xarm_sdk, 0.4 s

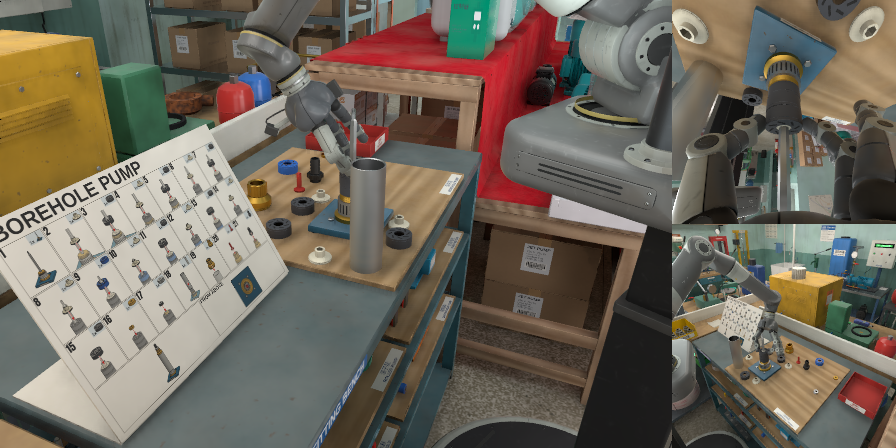R 486 150 154, -37 -41 -84, 71 -70 4, 46, tips 0 -36 176, 30 99 175, 0 33 178, -30 99 175. Base. Camera -238 860 546, 65 -60 -47, -68 -73 0
arm.set_servo_cartesian([486.4, 149.7, 154.2, 177.6, 33.2, 43.9])
arm.set_gripper_position(256)
arm.move_thumb(0.0, -35.7, 175.6)
arm.move_index(30.3, 99.0, 175.1)
arm.move_middle(0.0, 33.5, 177.7)
arm.move_ring(-30.3, 99.2, 175.0)
base.move(0.0, 0.0, 0.0)

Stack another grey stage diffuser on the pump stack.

arm.set_servo_cartesian([493.6, 155.9, 156.1, 177.6, 33.2, 44.4])
arm.set_gripper_position(303)
arm.move_thumb(0.0, -40.8, 175.8)
arm.move_index(30.3, 98.9, 175.1)
arm.move_middle(0.0, 37.8, 177.9)
arm.move_ring(-30.3, 99.1, 175.1)
base.move(0.1, 0.0, 0.0)
